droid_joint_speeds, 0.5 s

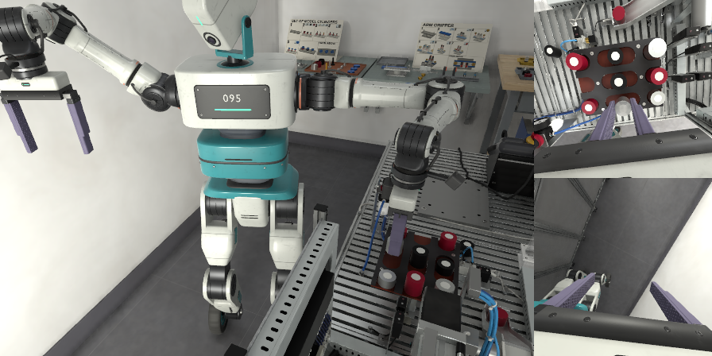R joints -11 132 28 98 -48 95 -155, 386 -356 363, 0 0 -100, 0 -100 0, 128. L joints 100 76 -97 106 93 -92 100, 412 410 146, 0 0 -100, 95 -32 0, 34. Torso joints 355. Base. Camera 1064 218 716, -84 -12 -52, -12 99 -4

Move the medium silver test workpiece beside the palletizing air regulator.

[0.00, 0.00, 0.00, 0.00, 0.00, 0.00, 0.00, 0.00, -0.08, 0.02, -0.03, 0.01, -0.05, 0.11, -0.01, 0.59, 0.000, 0.000, 0.000, 0.000]
